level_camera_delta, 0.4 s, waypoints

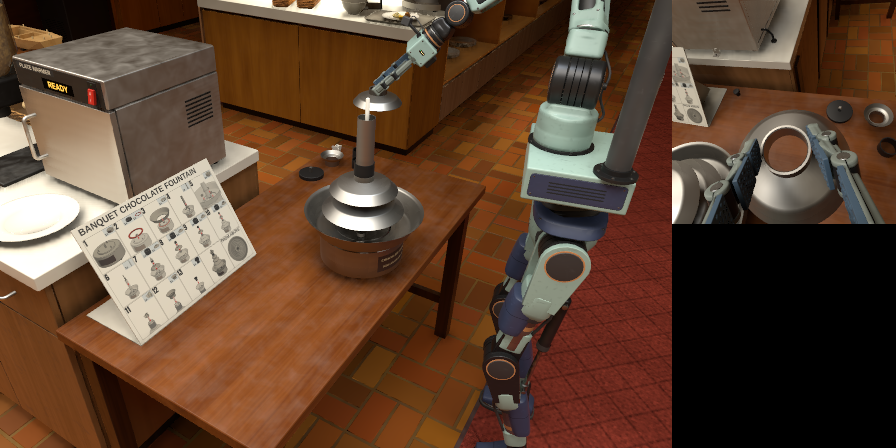R 135 518 1539, -70 71 9, 12 0 99, 52. Base. Camera 923, 1 54 84, 100 -1 0

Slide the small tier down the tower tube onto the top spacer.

R470403384499444500485
